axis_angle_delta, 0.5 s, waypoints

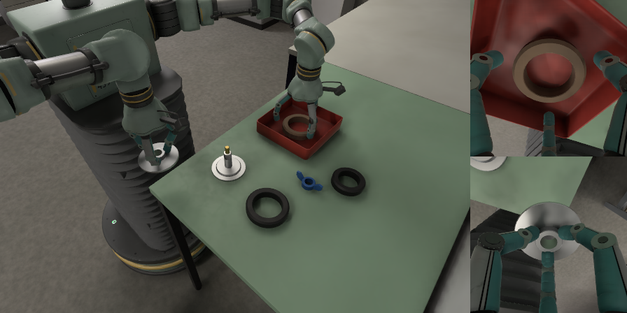R 353 -63 124, 0 0 -100, -18 -98 0, 29, tips 0 -22 146, 20 11 145, -21 11 145. L 481 344 43, 0 0 -100, 86 -50 0, 122, tips 0 69 147, 60 -34 147, -60 -34 147. Camera 804 -247 582, -49 47 -73, 72 69 -3

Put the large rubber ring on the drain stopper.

right position: 0.0 0.0 0.1; gripper: 1.4; thumb: -0.1 1.8 -0.9; index: -1.7 -1.1 -0.9; middle: 2.1 -1.6 -1.3
left position: 3.7 -8.9 3.5; rotation: 0.51 0.75 0.42 0.2; gripper: 12.2; thumb: 0.0 0.0 0.0; index: 0.1 0.0 0.0; middle: 0.0 0.0 0.0
